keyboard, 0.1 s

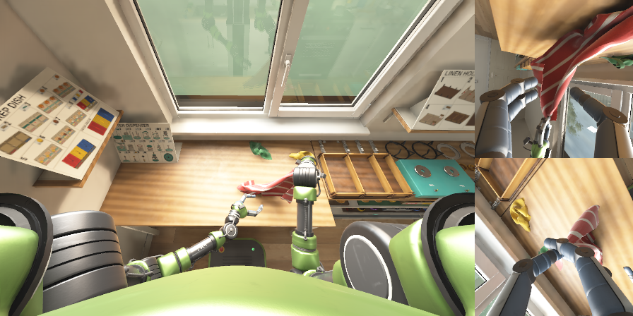R 317 705 363, 18 94 29, -49 34 -81, 0, tips 0 11 138, 12 -6 143, -12 17 144. L 106 871 255, 82 35 45, -48 0 88, 50, tips 0 34 145, 12 -33 147, -12 -33 146. Base. Head 0 58. Camera 1808, 0 85 53, 100 0 0

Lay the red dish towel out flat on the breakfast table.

L> d1
